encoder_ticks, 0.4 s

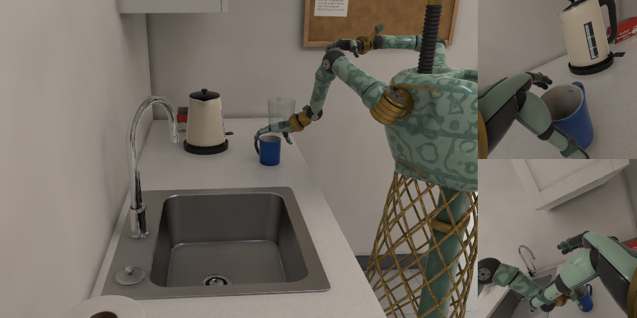R joints 145 60 46 104 15 -41 -10, 375 -76 1306, -35 90 -26, 90 40 18, 81, tips 13 -10 103, 18 89 104, 3 90 105. L joints 121 -10 14 99 53 43 6, 519 124 995, 44 -18 -88, -66 -73 -19, 81, tips 13 26 94, 18 -103 96, 3 -103 97. Torso joints 780. Camera -435 1396 1566, 61 -70 -37, -75 -66 0
3694,2727,2576,3232,2224,1586,1933,81,13,-10,103,18,89,104,3,90,105,3427,1939,2205,3178,2655,2541,2117,81,13,26,94,18,-103,96,3,-103,97,780

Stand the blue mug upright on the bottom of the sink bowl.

3695,2728,2576,3233,2224,1586,1933,81,13,-10,103,18,89,104,3,90,105,3395,1937,2202,3164,2639,2554,2133,81,13,21,97,18,-100,97,4,-102,97,780
